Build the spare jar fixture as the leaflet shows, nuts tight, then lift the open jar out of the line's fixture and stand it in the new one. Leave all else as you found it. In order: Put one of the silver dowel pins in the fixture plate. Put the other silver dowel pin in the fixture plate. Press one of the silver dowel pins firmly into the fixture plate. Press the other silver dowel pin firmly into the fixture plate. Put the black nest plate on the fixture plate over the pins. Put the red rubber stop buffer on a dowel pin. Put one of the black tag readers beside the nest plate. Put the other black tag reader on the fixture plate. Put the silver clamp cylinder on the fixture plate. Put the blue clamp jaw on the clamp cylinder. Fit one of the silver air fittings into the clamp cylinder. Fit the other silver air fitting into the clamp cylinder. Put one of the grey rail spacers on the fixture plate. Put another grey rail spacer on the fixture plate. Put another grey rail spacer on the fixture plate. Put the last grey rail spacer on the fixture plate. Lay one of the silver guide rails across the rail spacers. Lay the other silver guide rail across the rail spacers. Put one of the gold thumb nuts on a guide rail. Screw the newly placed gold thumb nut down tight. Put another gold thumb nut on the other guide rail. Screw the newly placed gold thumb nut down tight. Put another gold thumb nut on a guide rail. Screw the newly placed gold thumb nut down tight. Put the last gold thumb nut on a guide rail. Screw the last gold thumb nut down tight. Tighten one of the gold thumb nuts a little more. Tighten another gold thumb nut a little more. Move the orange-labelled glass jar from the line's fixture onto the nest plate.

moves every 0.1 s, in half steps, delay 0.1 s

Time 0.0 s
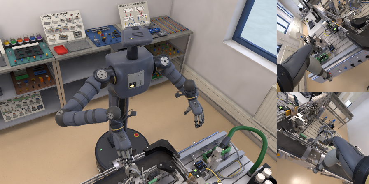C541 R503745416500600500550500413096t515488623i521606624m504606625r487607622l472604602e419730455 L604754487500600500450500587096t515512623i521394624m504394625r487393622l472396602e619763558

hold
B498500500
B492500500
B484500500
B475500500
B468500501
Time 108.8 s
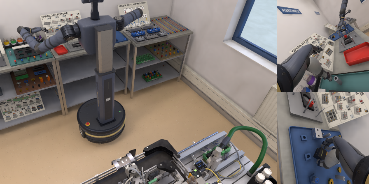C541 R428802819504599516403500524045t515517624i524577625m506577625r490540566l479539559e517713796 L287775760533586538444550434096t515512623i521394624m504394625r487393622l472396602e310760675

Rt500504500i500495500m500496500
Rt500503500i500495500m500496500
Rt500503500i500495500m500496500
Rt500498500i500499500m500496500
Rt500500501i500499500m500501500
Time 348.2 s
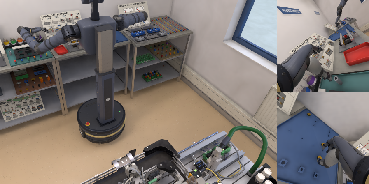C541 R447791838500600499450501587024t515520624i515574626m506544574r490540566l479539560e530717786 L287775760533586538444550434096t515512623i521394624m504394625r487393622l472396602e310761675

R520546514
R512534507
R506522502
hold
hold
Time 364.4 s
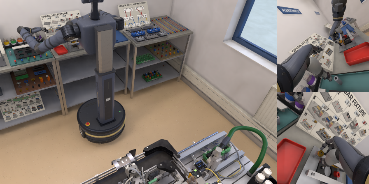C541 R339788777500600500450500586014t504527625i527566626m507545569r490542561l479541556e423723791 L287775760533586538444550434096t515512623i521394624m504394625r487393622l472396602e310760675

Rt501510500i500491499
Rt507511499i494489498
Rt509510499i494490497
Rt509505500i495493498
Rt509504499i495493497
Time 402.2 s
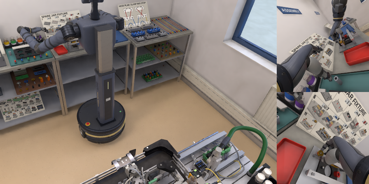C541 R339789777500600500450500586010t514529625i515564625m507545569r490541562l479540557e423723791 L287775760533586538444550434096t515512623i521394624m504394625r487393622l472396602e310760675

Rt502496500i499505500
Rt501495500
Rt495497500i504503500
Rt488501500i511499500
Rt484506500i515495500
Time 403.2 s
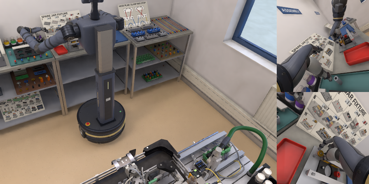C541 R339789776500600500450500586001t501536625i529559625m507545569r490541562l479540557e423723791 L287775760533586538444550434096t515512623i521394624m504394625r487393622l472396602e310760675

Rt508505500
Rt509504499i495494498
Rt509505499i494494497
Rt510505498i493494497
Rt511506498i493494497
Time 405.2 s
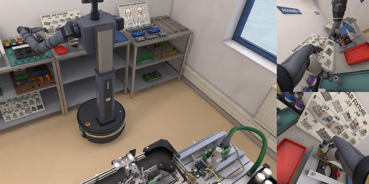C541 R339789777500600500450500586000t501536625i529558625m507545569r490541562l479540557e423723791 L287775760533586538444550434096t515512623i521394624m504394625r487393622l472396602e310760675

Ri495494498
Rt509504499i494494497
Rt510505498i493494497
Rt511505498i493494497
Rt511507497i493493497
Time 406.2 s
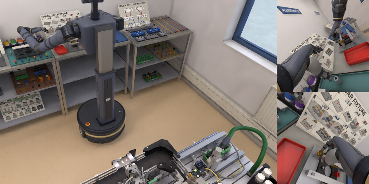C541 R339789777500600500450500586011t515529625i515564625m507545569r490541562l479540557e423723791 L287775760533586538444550434096t515512623i521394624m504394625r487393622l472396602e310760675

R498500499t500496500i500505500
Rt494498500i505503500
Rt487502500i512498500
Rt484506500i515493500
Rt488509500i512492500
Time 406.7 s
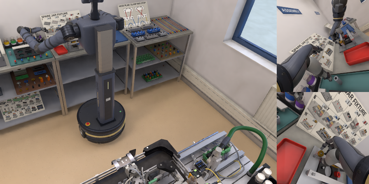C541 R339789776500600500450500586014t504527625i526567626m507545569r490541562l479540557e423723791 L287775760533586538444550434096t515512623i521394624m504394625r487393622l472396602e310760675

Rt496509500i504491499
Rt505511499i497490498
Rt509511499i494489497
Rt509506500i495493498
Ri495494498
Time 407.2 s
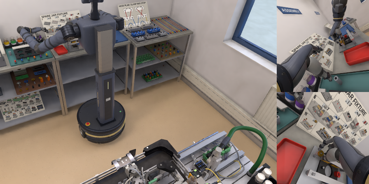C541 R339789776500600500450500586001t501536625i529558625m507545569r490541562l479540557e423723791 L287775760533586538444550434096t515512623i521394624m504394625r487393622l472396602e310760675

Rt509505499i494494498
Rt510505499i494495498
Rt511505498i493494497
Rt511506498i493494497
Rt512508497i494493497
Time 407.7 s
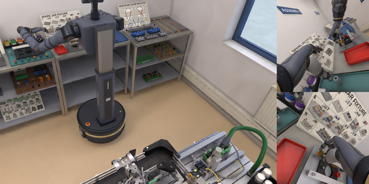C541 R339789777500600500449500586008t507531625i521563625m507545569r490541562l479540557e423723791 L287775760533586538444550434096t515512623i521394624m504394625r487393622l472396602e310760675

Rt511509497i495492497
Rt509510497
Rt504499500i497502500
Rt503496500i499505500
Rt502496500i499505500
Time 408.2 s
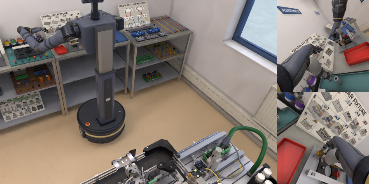C541 R339789777500600500450500586013t515527625i515566625m507545569r490541562l479540557e423723791 L287775760533586538444550434096t515512623i521394624m504394625r487393622l472396602e310760675

Rt497497500i503503500
Rt489501500i509500500
Rt484505500i515495500
Rt485508500i514493500
Rt493509500i507492500
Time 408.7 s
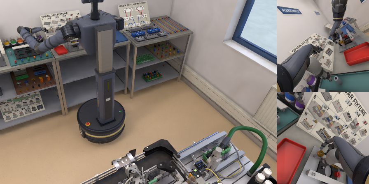C541 R339789776500600500450500586011t501528625i529565625m507545569r490541562l479540557e423723791 L287775760533586538444550434096t515512623i521394624m504394625r487393622l472396602e310760675

Rt502510500i499491499
Rt508511500i494489498
Rt510507500
hold
Rt509505499i496494497
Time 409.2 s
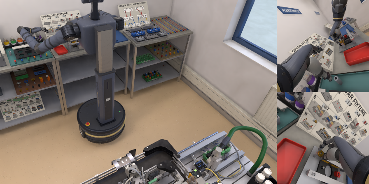C541 R339789776500600500450500586001t502535625i528559626m507545569r490541562l479540557e423723791 L287775760533586538444550434096t515512623i521394624m504394625r487393622l472396602e310760675

Rt509505499i494494497
Rt510505498i493495497
Rt511506498i492494497
Rt512507497i493493497
Rt511508497i494492497
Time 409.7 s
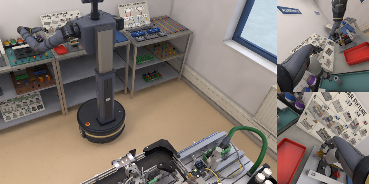C541 R339789777500600500450500586009t508530625i520563625m507545569r490541562l479540557e423723791 L287775760533586538444550434096t515512623i521394624m504394625r487393622l472396602e310760675

Rt510510497
Rt505500500i498501500
Rt503498500i499504500
Rt502496500i499505500
Rt500497500i501504500
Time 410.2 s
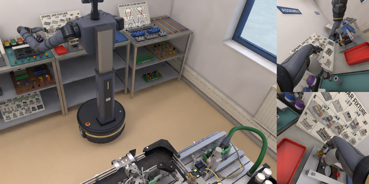C541 R339789776500600500449500586014t515527625i515567625m507545569r490541562l479540557e423723791 L287775760533586538444550434096t515512623i521394624m504394625r487393622l472396602e310760675

Rt493499500i507502500
Rt486503500i513497500
Rt484507500i515493500
Rt490508500i510492500
Rt498510499i502491499
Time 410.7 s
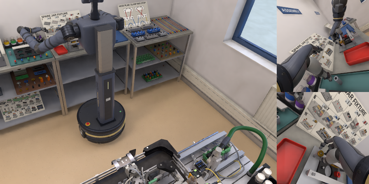C541 R339789776500600500450500586009t499530625i531563625m507545569r490541562l479540557e423723791 L287775760533586538444550434096t515512623i521394624m504394625r487393622l472396602e310760675

Rt506511499i496490498
Rt509511499i494489497
Rt509505500i495493498
Ri495494498
Rt509504499i494494498
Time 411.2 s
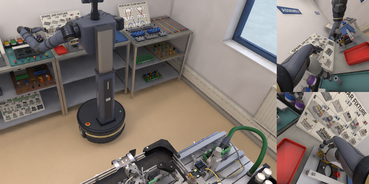C541 R339789776500600500450500586002t502535625i528559625m507545569r490541562l479540557e423723791 L287775760533586538444550434096t515512623i521394624m504394625r487393622l472396602e310760675

Rt510505499i494494498
Rt511505498i493494497
Rt512507498i493494497
Rt512508498i494493497
Rt511509497i496492497
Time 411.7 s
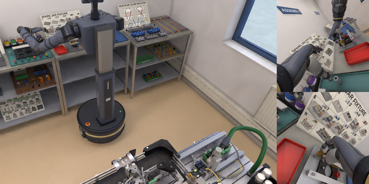C541 R339789777500600500450500586009t510530625i518564625m507545569r490541562l479540557e423723791 L287775760533586538444550434096t515512623i521394624m504394625r487393622l472396602e310760675

Rt509510497
Rt504499499i498502500
Rt502496500i498505500
Rt501496500i499505500
Rt496498500i504503500
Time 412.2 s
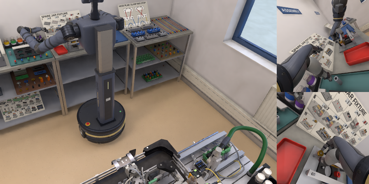C541 R339789776500600500449500586015t515526625i515568625m507545569r490541562l479540557e423723791 L287775760533586538444550434096t515512623i521394624m504394625r487393622l472396602e310760675

Rt489501500i511499500
Rt484506500i515494500
Rt486508500i513493500
Rt494509500i505492500
Rt503510500i498491499
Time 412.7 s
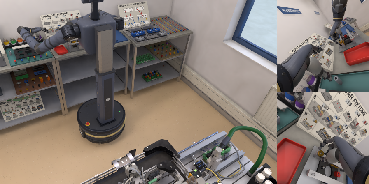C541 R339789776500600500450500586007t498532625i531562625m507545569r490541562l479540557e423723791 L287775760533586538444550434096t515512623i521394624m504394625r487393622l472396602e310760675

Rt509511499i494489497
Rt510507500i495492498
Ri495494498
Rt509505499
Rt509505498i494494497
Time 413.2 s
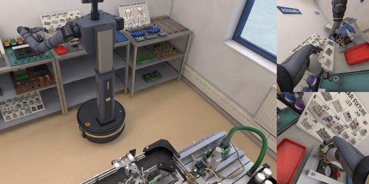C541 R339789776500600500450500586003t503535625i527560626m507545569r490541562l479540557e423723791 L287775760533586538444550434096t515512623i521394624m504394625r487393622l472396602e310760675

Rt511505498i494494497
Rt511506498i493494497
Rt512507498i493493497
Rt511509497i494492497
Rt510510497
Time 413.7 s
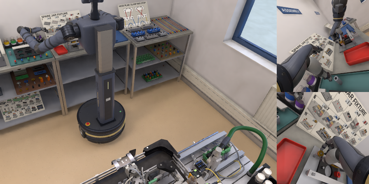C541 R339789777500600500450500586010t511529625i517564625m507545569r490541562l479540557e423723791 L287775760533586538444550434096t515512623i521394624m504394625r487393622l472396602e310760675

Rt505500500i497501500
Rt504497500i499504500
Rt503496500i499506500
Rt499497500i502504500
Rt491500500i508501500
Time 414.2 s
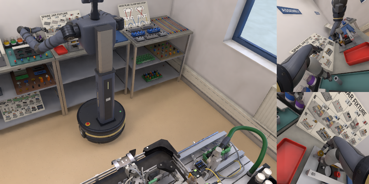C541 R339789776500600500449500586017t516525625i515569625m507545569r490541562l479540557e423723791 L287775760533586538444550434096t515512623i521394624m504394625r487393622l472396602e310760675

Rt485504500i514496500
Rt484508500i514492500
Rt491509500i509492500
Rt500510500i501491499
Rt507511499i495490498
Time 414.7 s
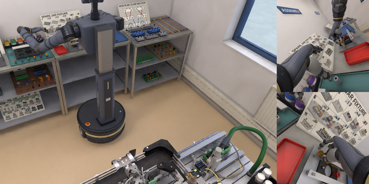C541 R339789776500600500450500586004t499533625i531560625m507545569r490541562l479540557e423723791 L287775760533586538444550434096t515512623i521394624m504394625r487393622l472396602e310760675

Rt509510499i494490497
Rt508505500i495493498
Rt508505500i495494498
Rt509504499i494494497
Rt511504498i494495497
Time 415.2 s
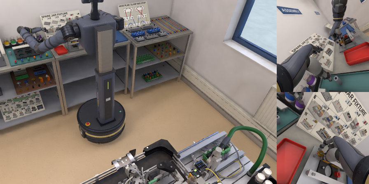C541 R339789776500600500449500586003t502534625i527560626m507545569r490541562l479540557e423723791 L287775760533586538444550434096t515512623i521394624m504394625r487393622l472396602e310760675

Rt512505498i493494497
Rt512506498i493494498
Rt512508498i494493498
Rt511509498i496492498
hold
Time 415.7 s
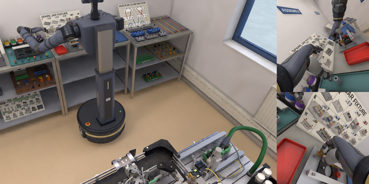C541 R339789776500600500449500586010t510530625i517564626m507545569r490541562l479540557e423723791 L287775760533586538444550434096t515512623i521394624m504394625r487393622l472396602e310760675

Rt506498500i497503500
Rt505495500i498505500
Rt503496500
Rt495498500i505503500
Rt487502500i512498500
